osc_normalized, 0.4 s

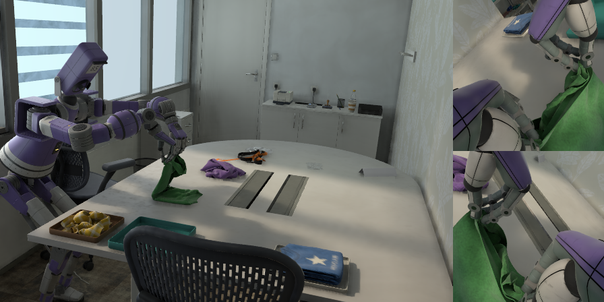R 621 -43 200, -5 -3 -100, 86 50 -6, 0, tips 13 38 125, 17 53 125, 3 53 126, -13 47 121. L 621 91 201, -5 3 -100, -87 48 6, 0, tips 16 -42 125, 21 -57 125, 4 -52 127, -12 -48 121. Base. Camera 1342 -1914 782, -22 94 -26, 97 24 6

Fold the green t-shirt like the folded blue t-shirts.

[0.219, -0.001, -0.233, 0.030, -0.064, -0.042, 1.00, 0.000, 0.000, 0.000, 0.000, 0.000, 0.000, 0.000, 0.000, 0.000, 0.000, 0.000, 0.000, 0.213, 0.009, -0.229, -0.033, -0.063, 0.029, 1.00, 0.000, 0.000, 0.000, 0.000, 0.000, 0.000, 0.000, 0.000, 0.000, 0.000, 0.000, 0.000, 0.000, 0.000, 0.000]
